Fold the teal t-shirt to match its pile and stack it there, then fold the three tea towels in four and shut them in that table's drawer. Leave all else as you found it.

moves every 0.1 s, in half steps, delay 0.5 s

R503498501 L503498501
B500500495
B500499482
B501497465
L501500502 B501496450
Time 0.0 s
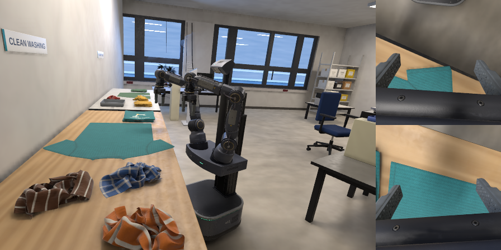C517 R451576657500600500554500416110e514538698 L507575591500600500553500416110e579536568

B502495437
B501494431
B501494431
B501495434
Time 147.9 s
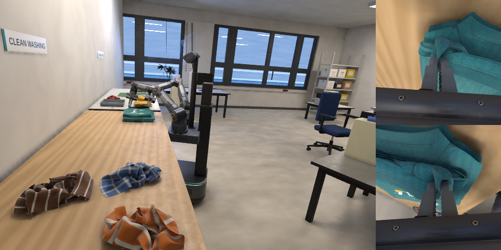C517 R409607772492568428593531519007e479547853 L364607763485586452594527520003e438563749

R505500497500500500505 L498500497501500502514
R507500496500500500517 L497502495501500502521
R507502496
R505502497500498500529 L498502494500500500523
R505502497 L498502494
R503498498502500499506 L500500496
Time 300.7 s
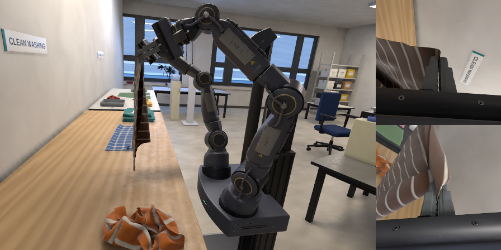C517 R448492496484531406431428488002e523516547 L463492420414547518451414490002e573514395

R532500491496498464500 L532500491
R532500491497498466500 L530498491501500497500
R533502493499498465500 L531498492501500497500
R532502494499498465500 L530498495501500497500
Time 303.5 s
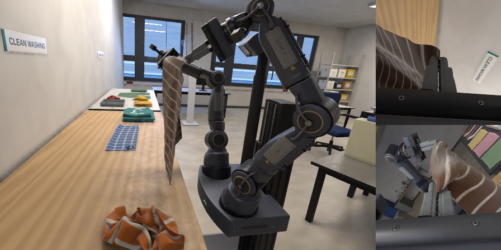C517 R484493492527506404438578487002e543514551 L500493415420558519440421488002e586523383

hold
hold
hold
hold
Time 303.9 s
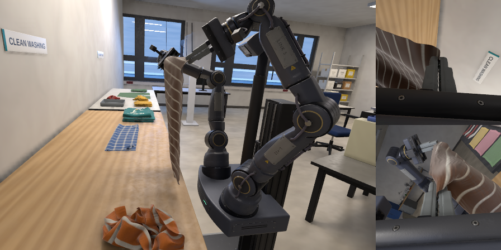C517 R484493492527505404440579488002e543514552 L500493415421558519440421488002e587523382

hold
hold
hold
hold
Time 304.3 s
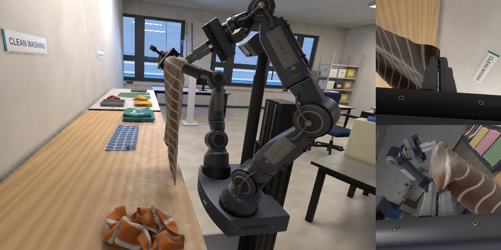C517 R484493492527505404440579488002e543514552 L500493415421558519440421488002e587523382

hold
hold
hold
hold
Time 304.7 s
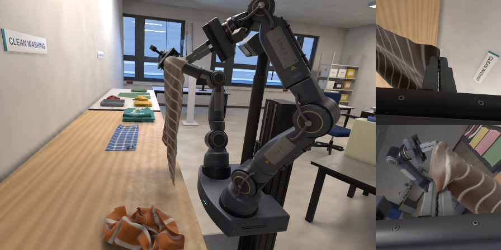C517 R484493492527505404440579488002e543514552 L500493415421558519440421488002e587523382

B500499500
B500492500
B500479500
B501464501
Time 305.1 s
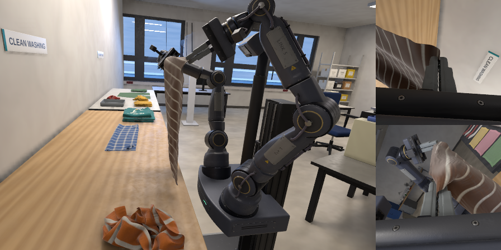C517 R484493492527505404440579488002e543514552 L500493415421558519440421488002e587523382

B501451501
B501443501
B500439501
B500439501
